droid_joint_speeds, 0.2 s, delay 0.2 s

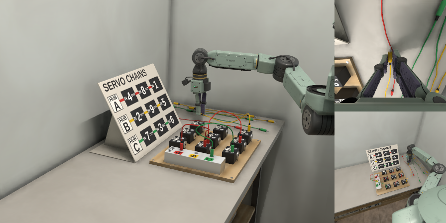R joints 64 107 -91 80 -73 95 21, 752 -224 51, -5 -1 -100, -8 -100 1, 10. Torso joints 599. Base. Camera 175 1448 604, 38 -87 -30, -91 -41 3

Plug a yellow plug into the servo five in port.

[0.01, 0.04, 0.03, 0.13, -0.01, 0.12, -0.47, 0.94, 0.000, 0.000, 0.000, 0.00]
